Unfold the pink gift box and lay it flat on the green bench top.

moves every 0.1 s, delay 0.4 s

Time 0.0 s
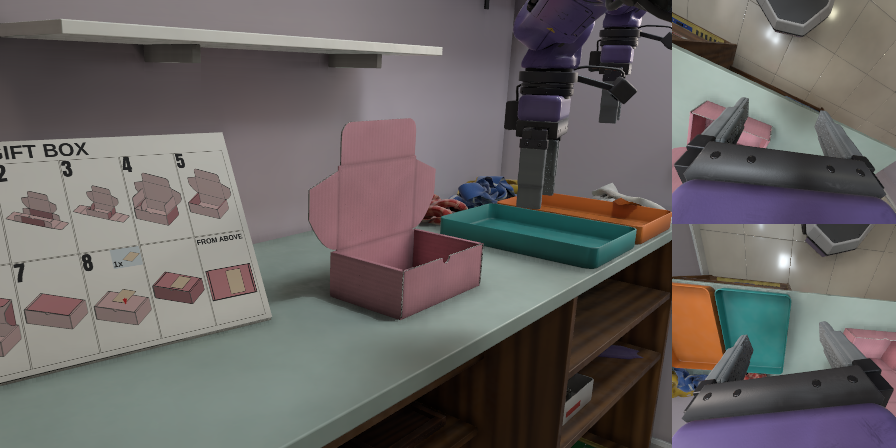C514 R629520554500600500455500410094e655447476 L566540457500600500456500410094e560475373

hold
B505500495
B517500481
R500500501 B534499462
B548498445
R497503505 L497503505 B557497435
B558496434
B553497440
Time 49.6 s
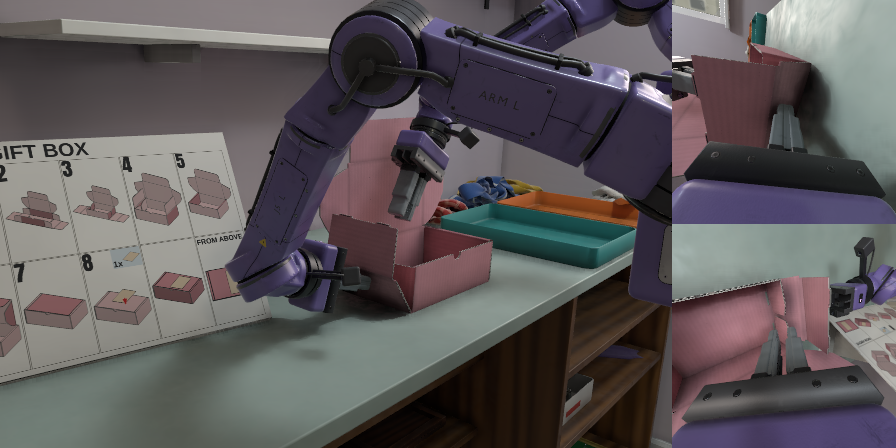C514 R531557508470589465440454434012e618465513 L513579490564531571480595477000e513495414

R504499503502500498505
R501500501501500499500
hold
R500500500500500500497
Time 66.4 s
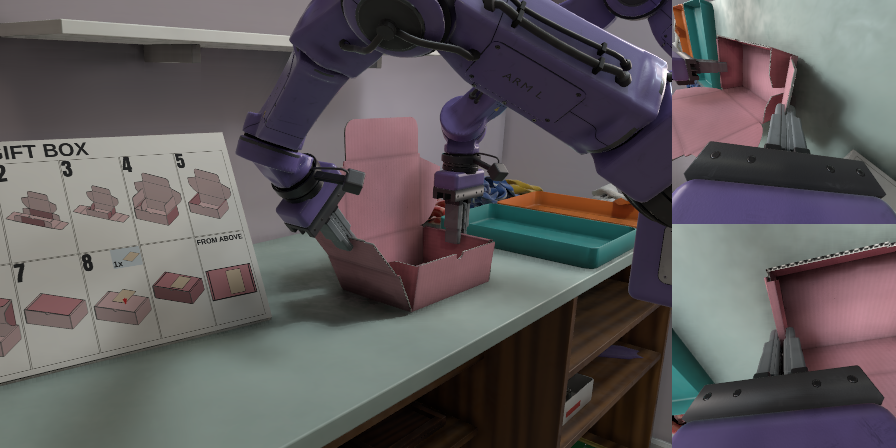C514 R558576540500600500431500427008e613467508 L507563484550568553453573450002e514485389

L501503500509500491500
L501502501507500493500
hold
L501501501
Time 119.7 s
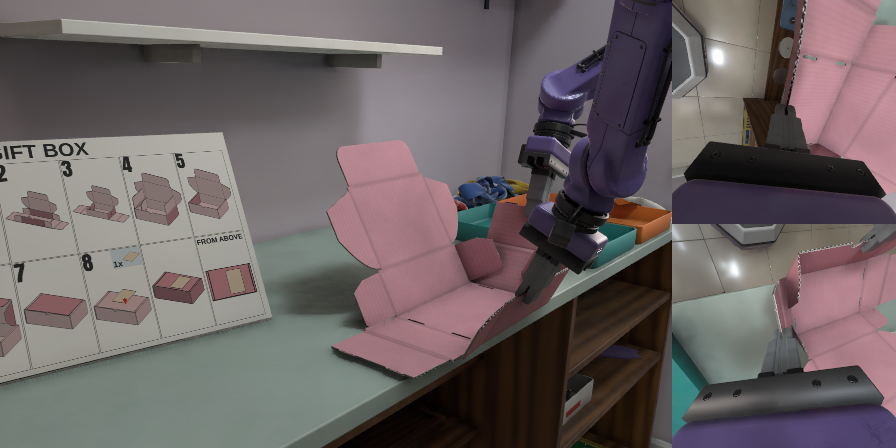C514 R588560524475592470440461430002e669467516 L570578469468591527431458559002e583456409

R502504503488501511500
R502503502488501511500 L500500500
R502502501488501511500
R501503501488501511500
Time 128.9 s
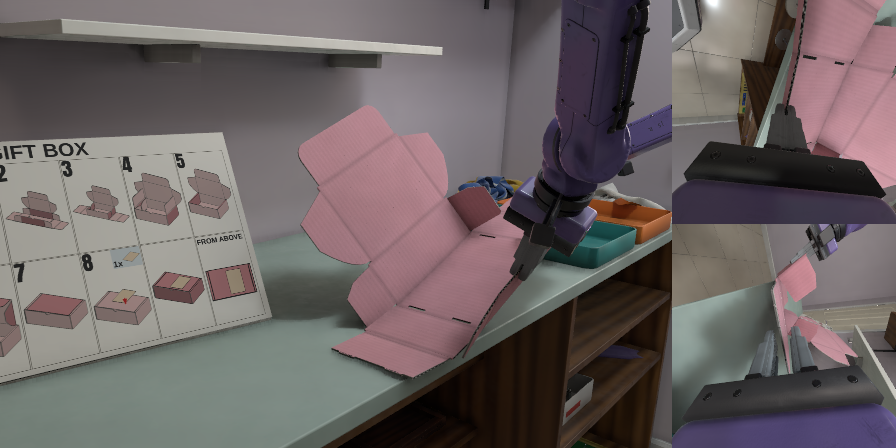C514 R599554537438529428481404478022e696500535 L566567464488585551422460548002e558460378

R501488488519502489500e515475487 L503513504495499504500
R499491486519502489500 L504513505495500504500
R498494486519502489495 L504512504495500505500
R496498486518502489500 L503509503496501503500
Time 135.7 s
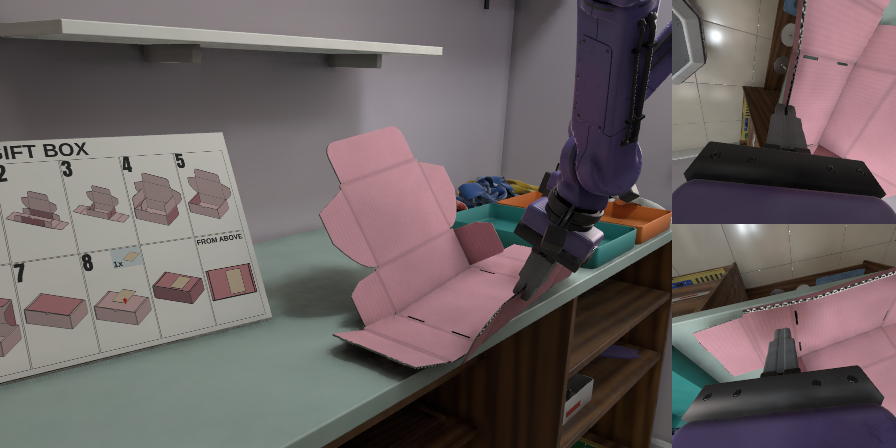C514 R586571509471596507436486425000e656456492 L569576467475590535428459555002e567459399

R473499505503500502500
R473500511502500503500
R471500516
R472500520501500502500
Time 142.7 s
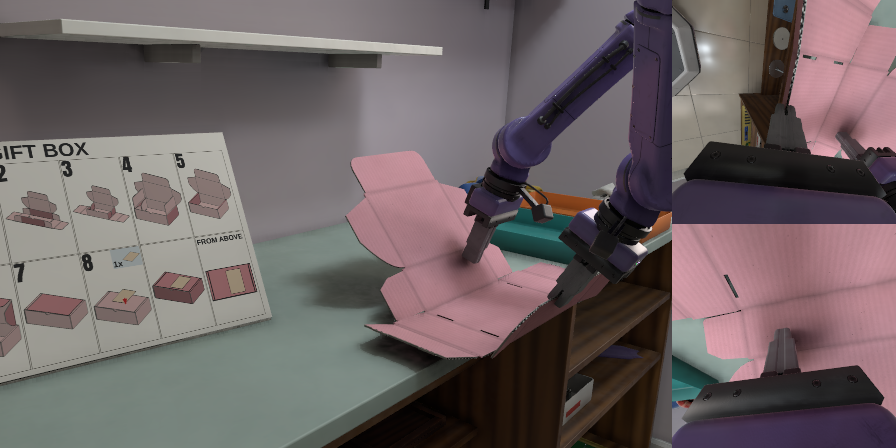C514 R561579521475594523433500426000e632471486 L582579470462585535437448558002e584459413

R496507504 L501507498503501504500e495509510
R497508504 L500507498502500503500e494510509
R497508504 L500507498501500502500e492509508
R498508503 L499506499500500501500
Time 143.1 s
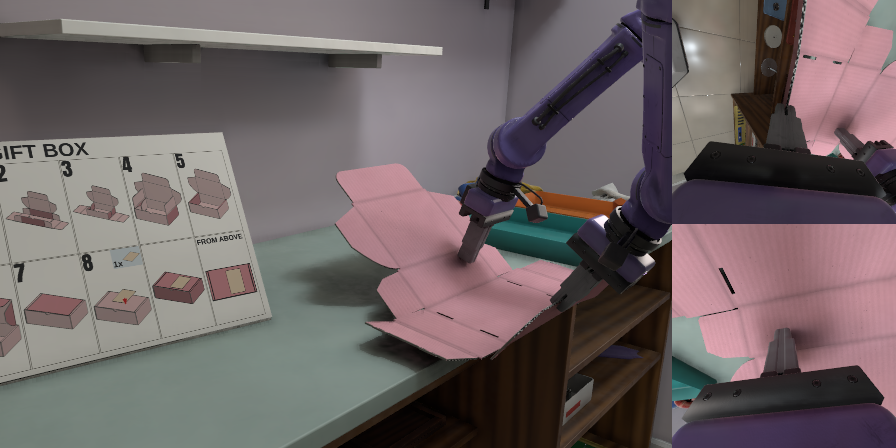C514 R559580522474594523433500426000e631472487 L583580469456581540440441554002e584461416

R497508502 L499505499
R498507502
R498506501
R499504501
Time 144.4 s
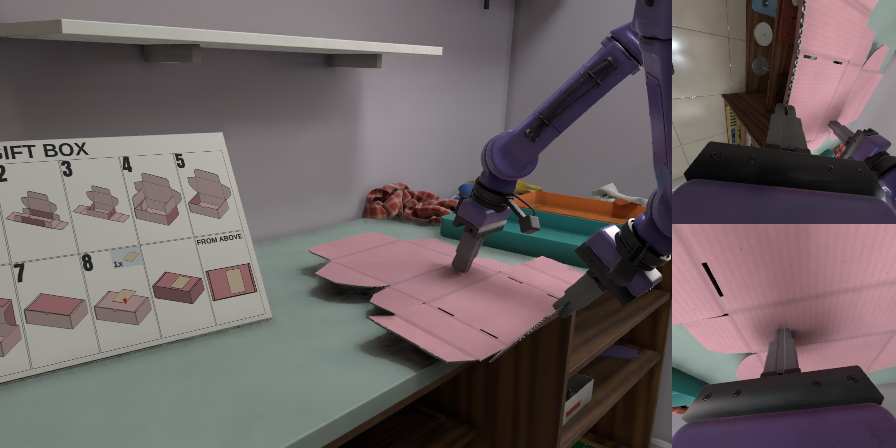C514 R558584524474594523433500426000e629476489 L583582468453577543443436552002e582464418

R494500505 L500506499501500502500
R493500505 L500505499501500502500e499507506
R493500505 L500505499501500502500e495508506
R494501505 L500505500501500502500e492510506
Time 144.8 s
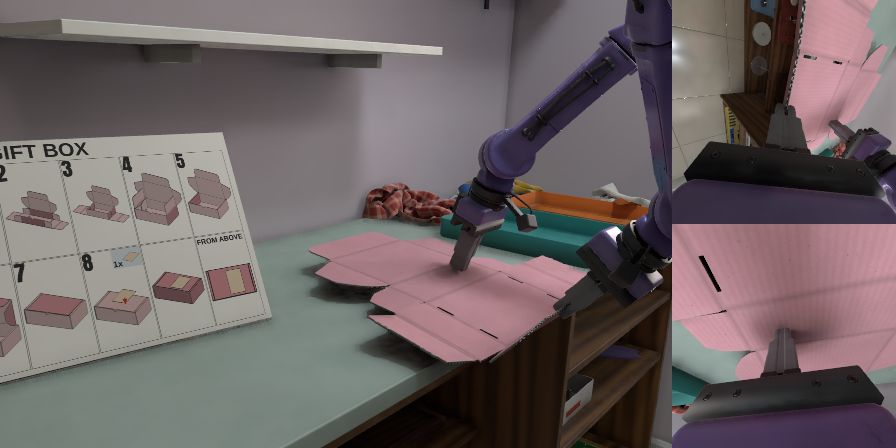C514 R556584525475594523433500426000e629477489 L583582468451575545445434551002e579466420

R494500506 L500505500501500502500e492510507
R494500506 L500505500501500502500e492511506
R495500506 L500505500e491510506
R495501505 L500505500500500501500e490510505
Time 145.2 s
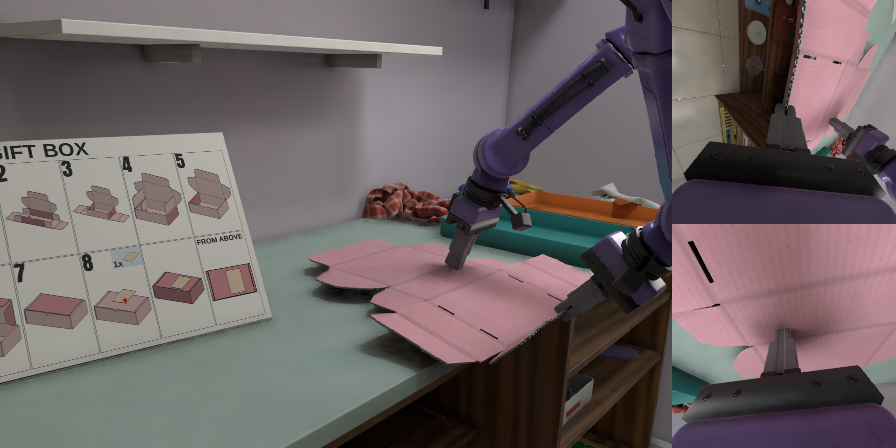C514 R554584526475594523433500426000e628478490 L584583468449572547447431549002e579468422

R497500504 L499505500500500501500e490510504
hold
hold
R499501501
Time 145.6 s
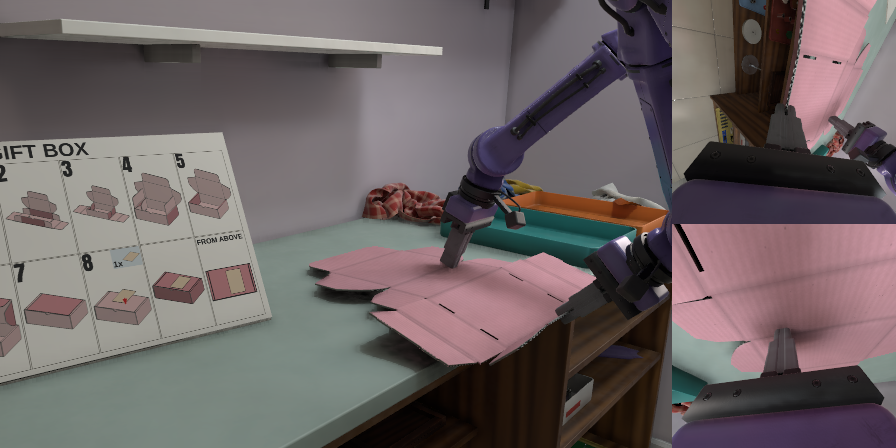C514 R553583528475594523433500426000e627479492 L584584468447570548448428547002e577471424

hold
hold
hold
hold
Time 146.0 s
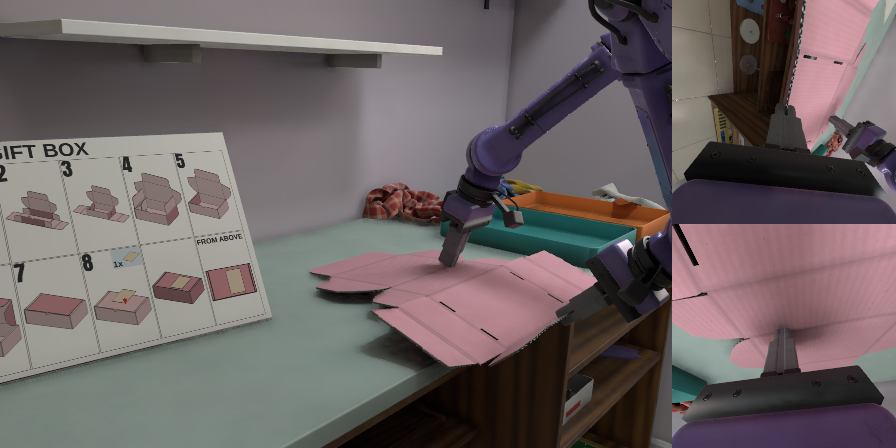C514 R552583528474594523433500426000e628480492 L584584468447569549449428547002e576472424

R500499500500498500500 L499501501497500498500
R501497499499496500500 L498499502496500496500
R503494498498493499500 L497496503493500494500
R504492496497492499500 L496494503492500493500
R505491495497490499500 L496492503492500492500
R505492494496489500500 L496492502492500492500
R505493494496488499500 L496492502493499493500
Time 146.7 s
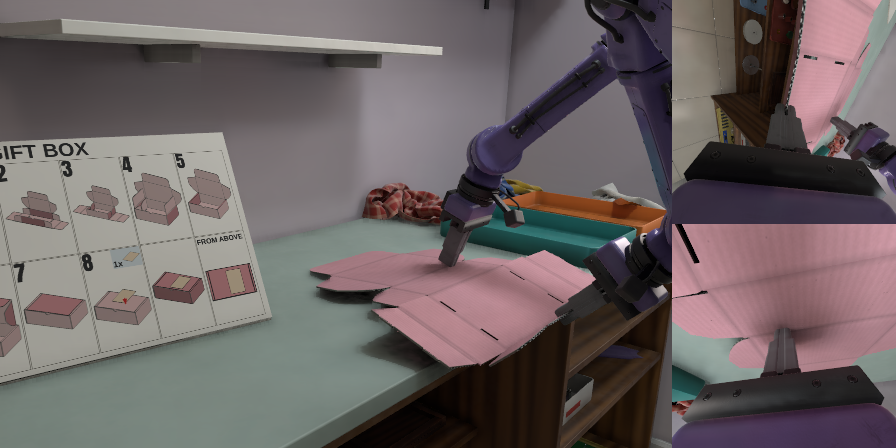C514 R553583528474594521435499424000e629479493 L584584468449573546447431549002e573471422

R505494493496487498500 L496493503494499494500
R506495492496487497500 L496494503495499495500
R506496491496487498500 L497495503496500496500
R507497491496487498500 L497495502496500496500
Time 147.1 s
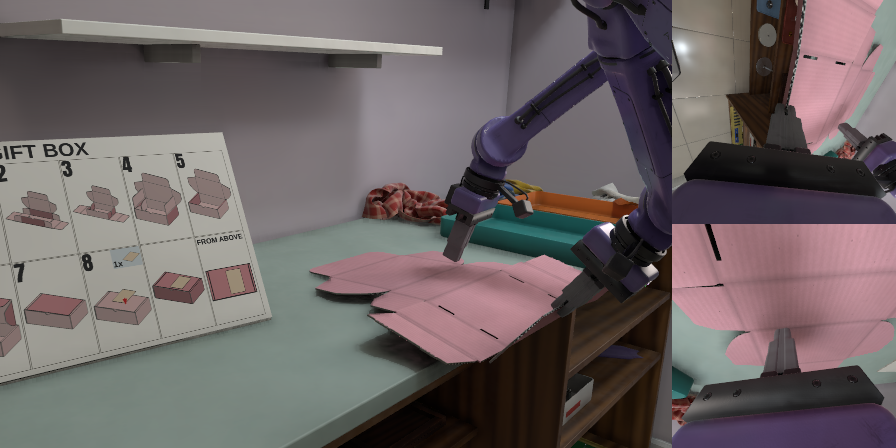C514 R555579526472595513447496415000e633477498 L582581469458582539440443556002e566469415

R507498491496487498500 L498496501496500496500
R507498492496487497500 L499496501496500496500
R507498492496487497500 L499497501496499496500
R507498492496487497500 L500498501497499496500
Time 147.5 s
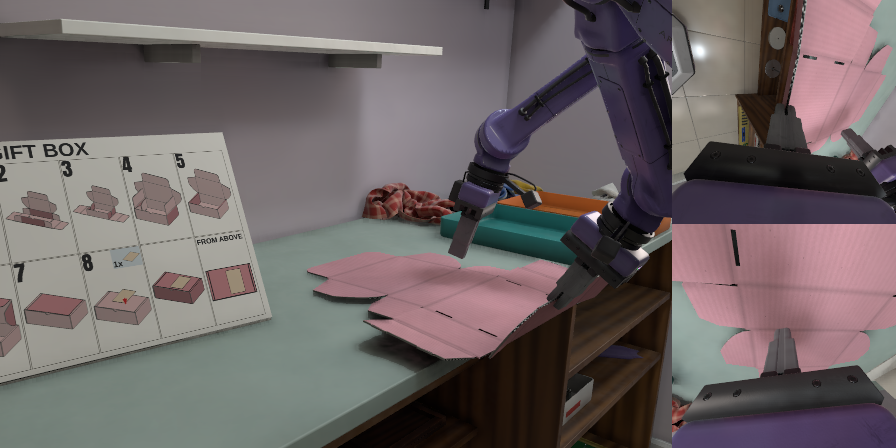C514 R556578524474596506459494409000e637477503 L581579470462586535437448558002e563469411

R507499491496487497500 L501499500497498497500
R507500490497487497500 L502500500498497498500
R507501488497487497500 L503500500499496499500
R507501487497487496500e503505508 L504500500499495499500
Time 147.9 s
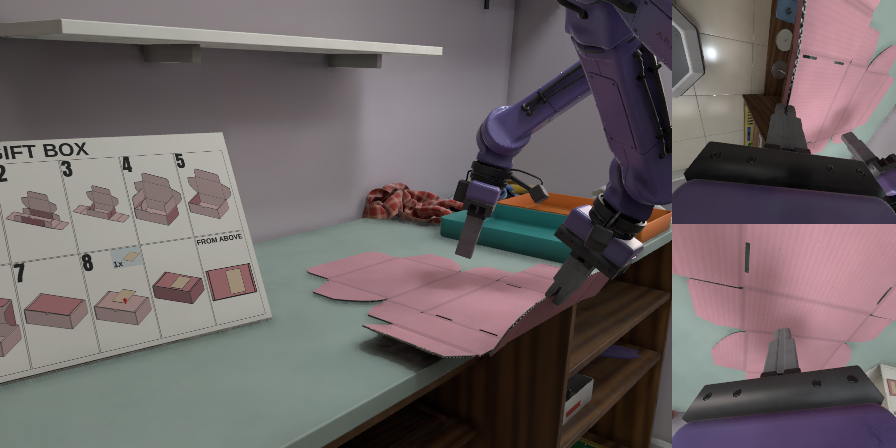C514 R559577521476597498473491404000e640478508 L581578470466589531435454560002e560469408

R506501486497487496500 L506500500499495500500
R505501487498487496500 L508500500499495500500
R505502486498487496500 L509500499499495500500
R505502486498488496500 L509500499499495500500
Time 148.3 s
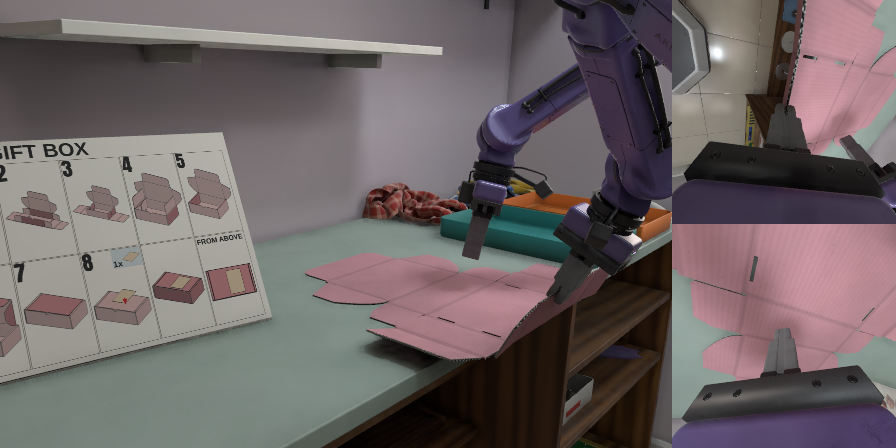C514 R561577517481598491488488401000e641479511 L582578470467590528431457558002e560469409

R504501486497488496500 L509500499499496500500e505501505
R505502487497487497500 L509501499499496499500
R505503487498487498500 L509501500499495499500
R505504487499487500500 L509502500500494500500
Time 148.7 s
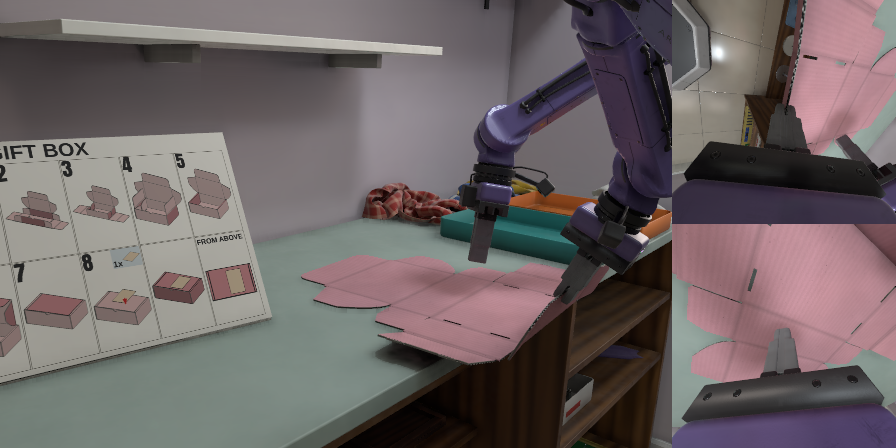C514 R563578513487598486502486401000e641481512 L585578470465590525427457554002e564468412

R504505487501488503500 L510501499500493500500
R504506486501488505500 L511501498499493500500
R505507486502488506500 L512501498499493500500
R505509486501488506500 L512501499499493500500
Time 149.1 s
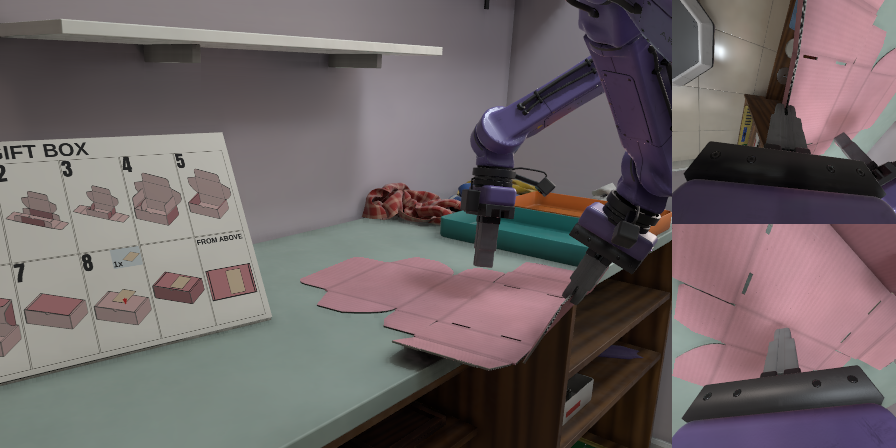C514 R565579508493598482518483403000e641483512 L588578470464591523424458549002e566469414

R504510487502488506500 L512501500499493500500
R504510488501489506500 L512501500499493500500
R504510489501489506500 L511501500499493500500
R504508490501491505500 L509500500499495500500
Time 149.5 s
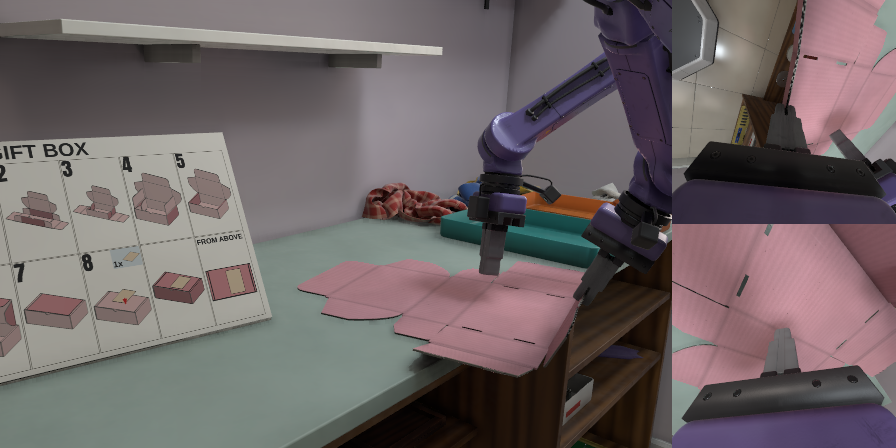C514 R566581504489598482531487406000e642482513 L591578469462591520420458542002e571468416

R503507491501493503500 L507499500499496500500
R501504494501496502500 L504499500
R500502497
hold
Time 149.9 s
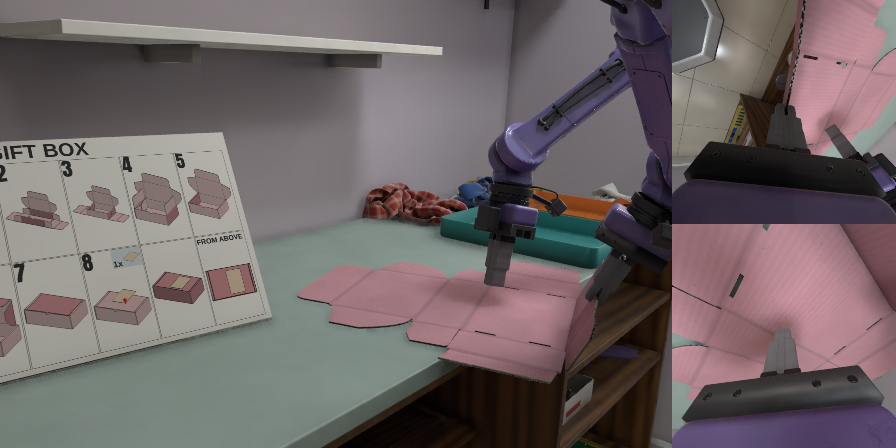C514 R568585500484597482545491411000e643482514 L596578470461591516416458535002e575467419

hold
R500502500
R500506499
R500509500
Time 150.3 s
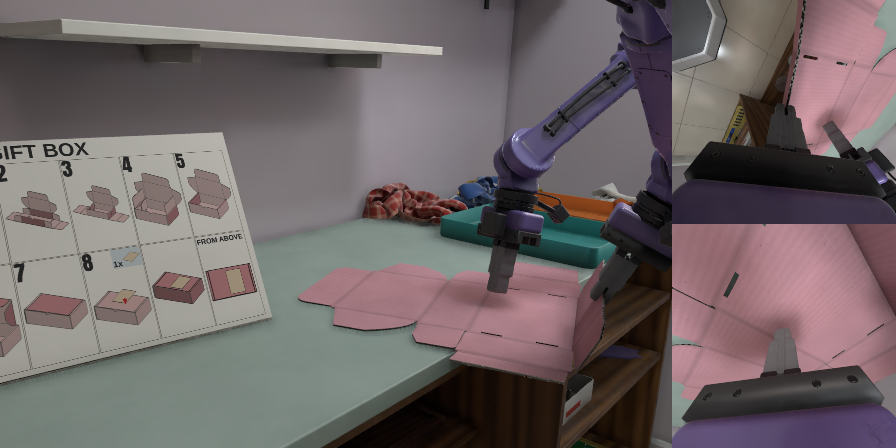C514 R568586498484597482547492412000e643482514 L596578470461591515416458534002e576467420

R500509500
R500506501
hold
hold
hold
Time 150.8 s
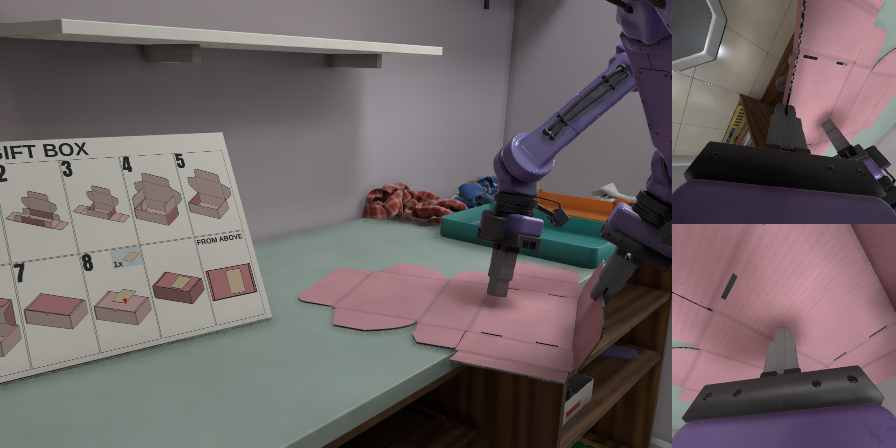C514 R568588498484597482547492412000e642483514 L596578470461591515416458534002e576467420

hold
R500502500
R500504500
R500505500
R501505500
hold
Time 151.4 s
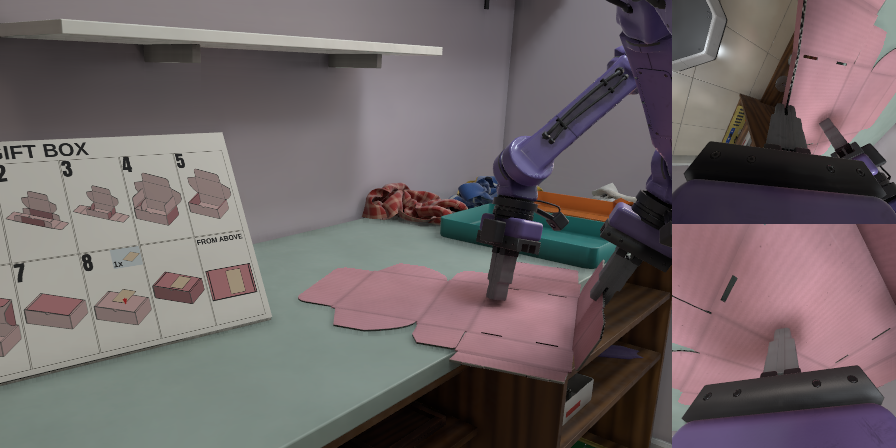C514 R568589498484597482547492412000e642484514 L596578470461591515416458534002e576467420

hold
hold
R500505500 L500500500500500500514
L500500500500500500506
hold
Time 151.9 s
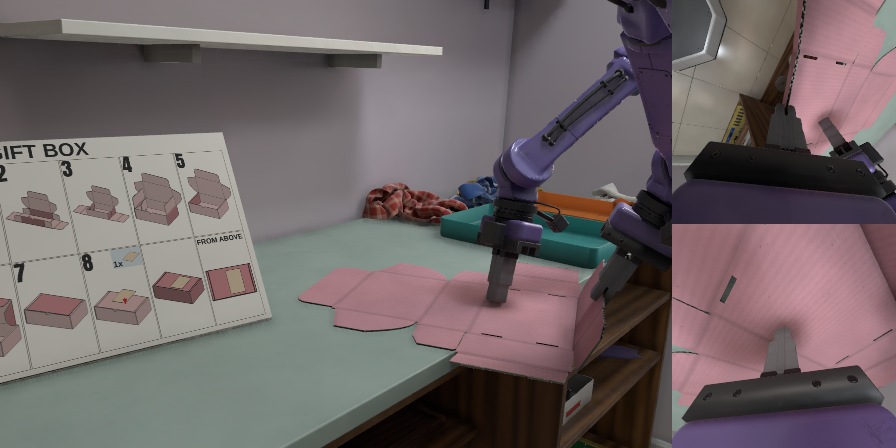C514 R568590498483597482547492412000e642484515 L596578470461591516416458534002e576467420

R500504500
L499501501499500500507
hold
hold
hold
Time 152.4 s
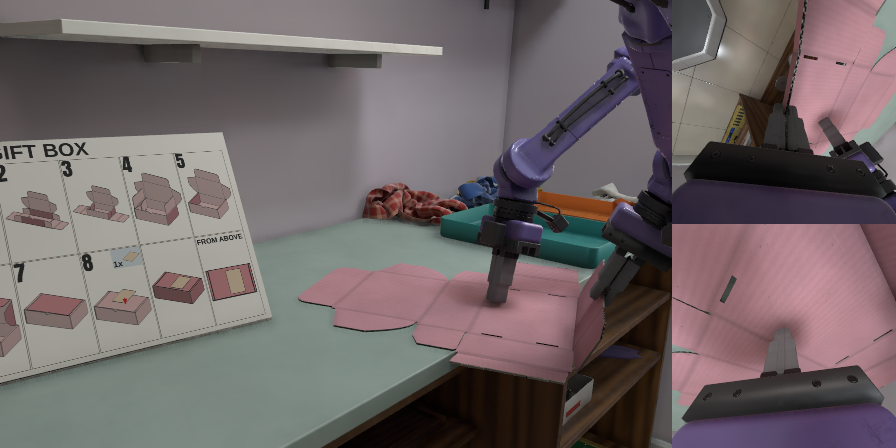C514 R568590498483597483547492412000e642484514 L597578469461591516416458534007e576467420

hold
hold
hold
hold
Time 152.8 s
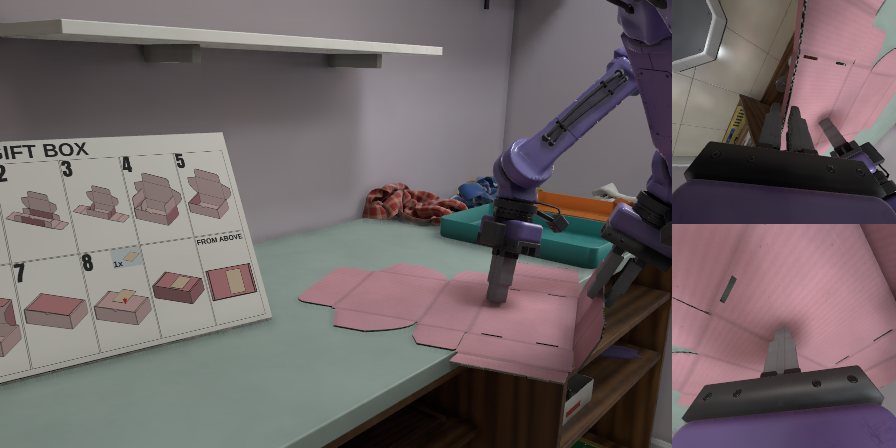C514 R568590498484597482547492412000e642484514 L596578470460591515416458534014e576468420

L499500501
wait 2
L501502500500500499503
L504504499500500498509
L507506498499500497500
L510507497498500496507e496506504
L512508496498500496500
L514508494498500495508
L514509493498500495500
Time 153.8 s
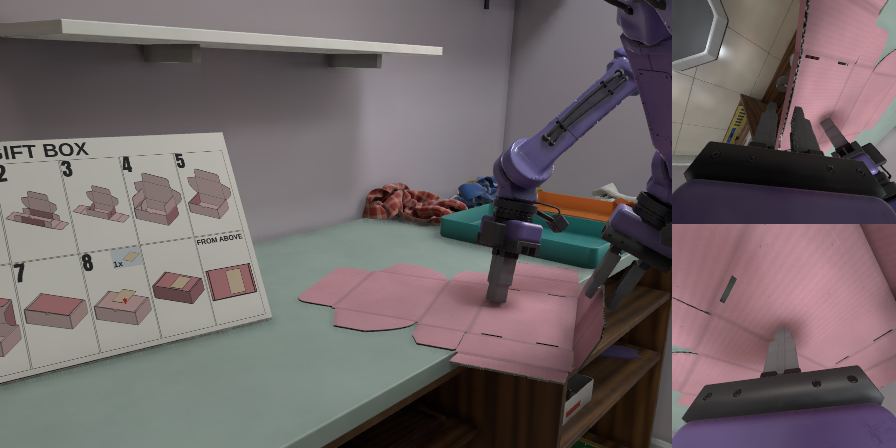C514 R568590498484597482547492412000e642484514 L598579469462592515415460534030e576468420

L514509493498500494506
L514510494497500494500
L513511495497500493506
L512512496497500493500e491512506
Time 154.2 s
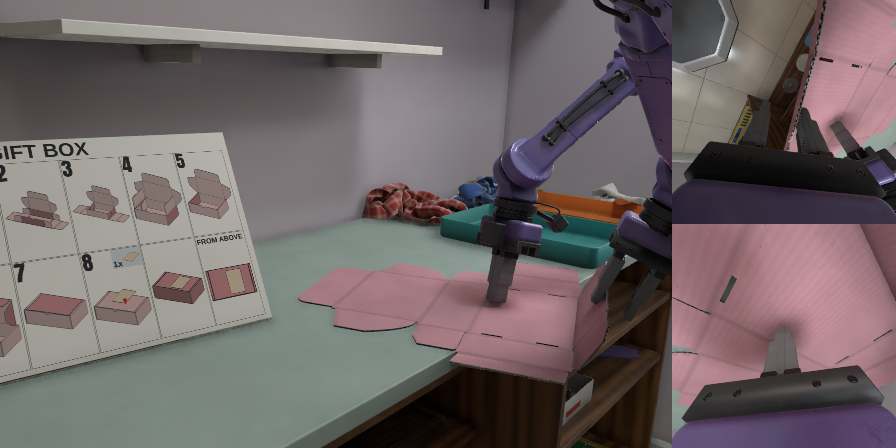C514 R568590498484597482547492412000e642484514 L602582468467593513413464535038e575470422

L511513497497500493500
L508515497498500494500
L506516498498501494500
L505517498498501494500
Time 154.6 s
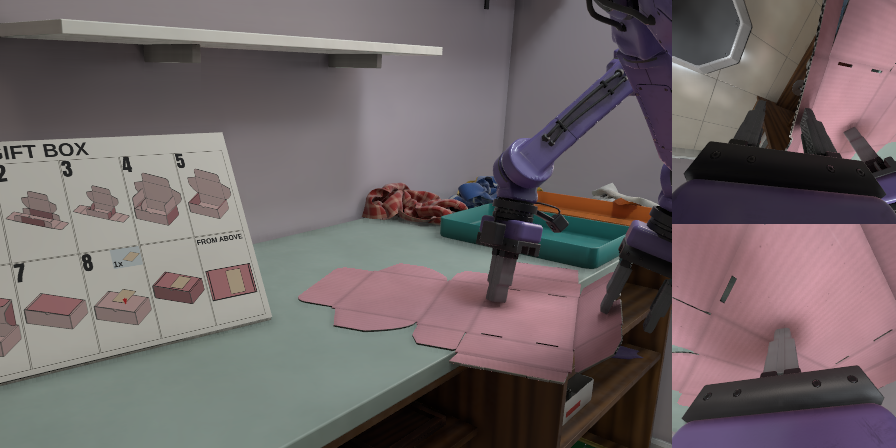C514 R568590498484597482547492412000e642484514 L606585466474596510411472536050e574472423

L505517498497500495500
L506517498498500495500
L507516498498500496500e496514508
L505514499499500496500
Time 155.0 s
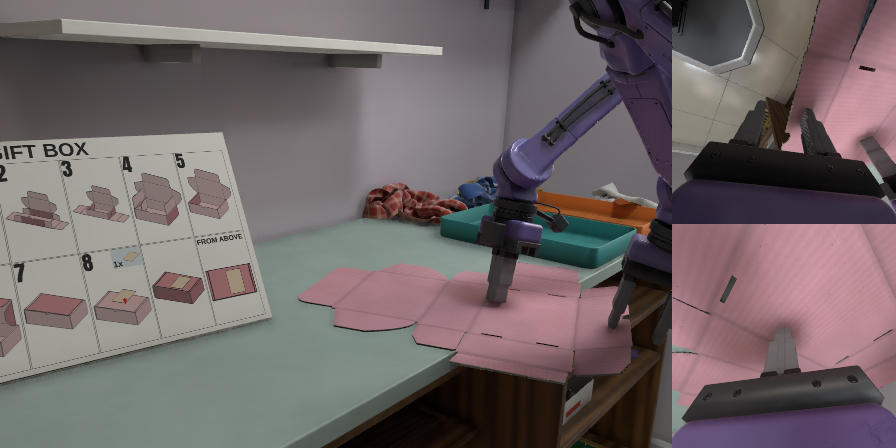C514 R568590498484597482547492412000e642484514 L609591465481598508409480537050e571477425

L502513499
L498511500499500498500
L497509501
R501505500 L497506501499500499500
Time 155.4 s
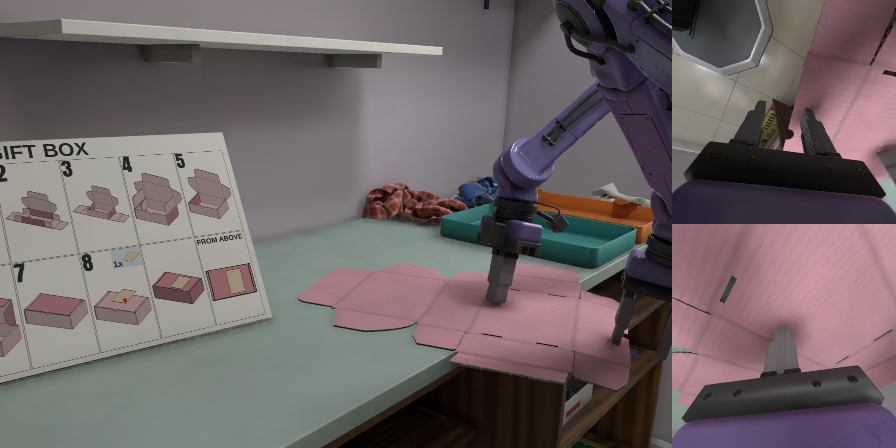C514 R568590498484597482547492412000e642484514 L611595464485599506409484537050e570481428

hold
R501504500
hold
hold
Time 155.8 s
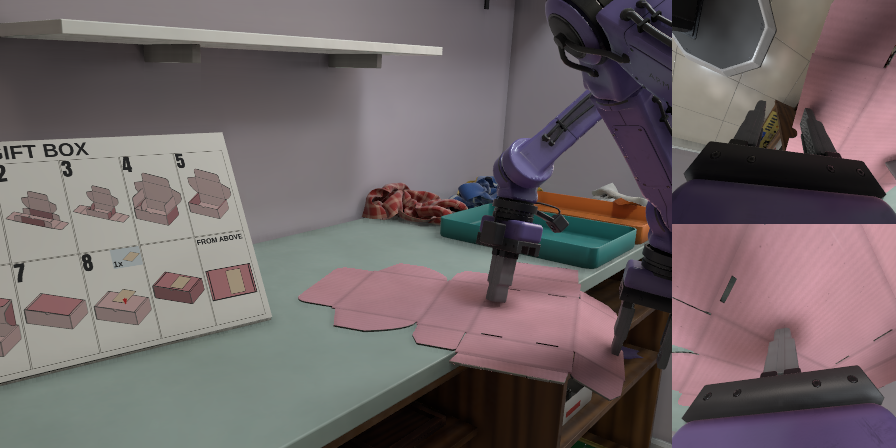C514 R568590498484597482547492412000e642484514 L611598464486599505408486537050e569483429

R500505500
hold
L499501501
R500504500 L498502501
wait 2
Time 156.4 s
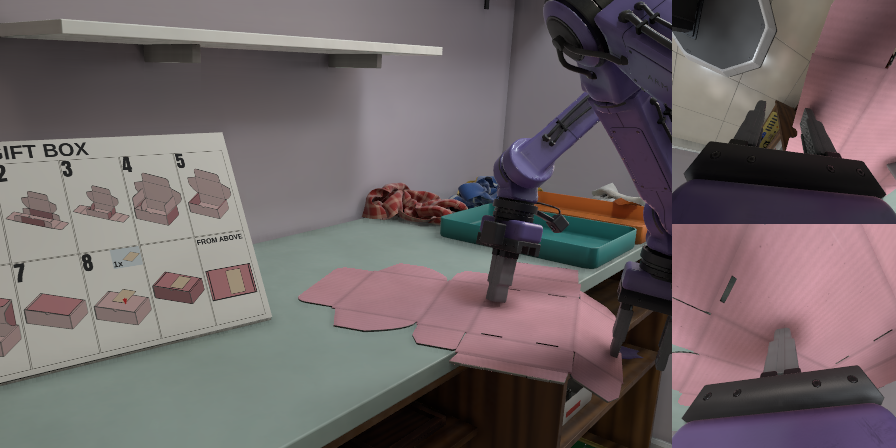C514 R568590498483597482547492412000e642484514 L611599464487599505408486537050e569483429

R501505500
hold
hold
L500493500
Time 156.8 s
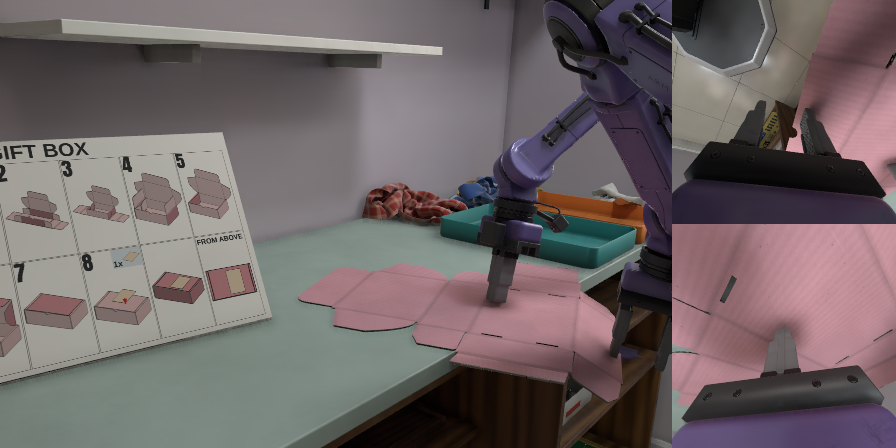C514 R568590498483597482547492412000e642484514 L610599464487599505408486537050e569484429

L500484499500500501496
L497472498
L493465495500500500491e488480477
L484464491
L476467487499500498490
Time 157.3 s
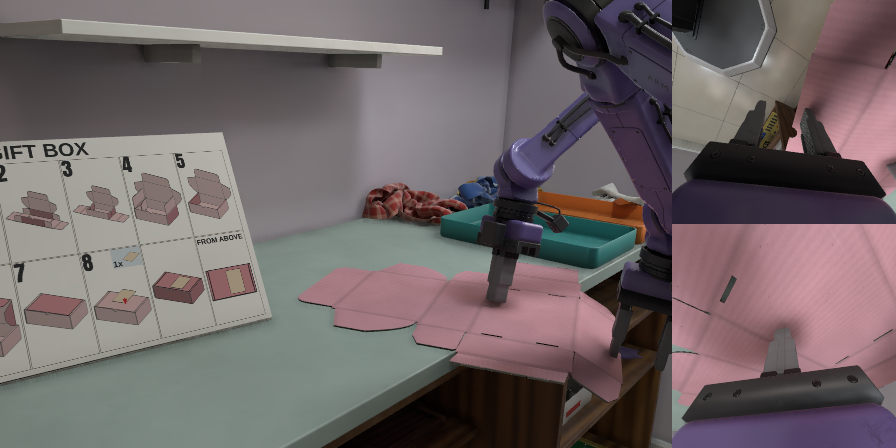C514 R568590498483597483547492412000e642484514 L610597464487599505408486537048e569482428

L468476485e470489463
L464484484498500498491
L460491484498500498500
L457495483498500497491
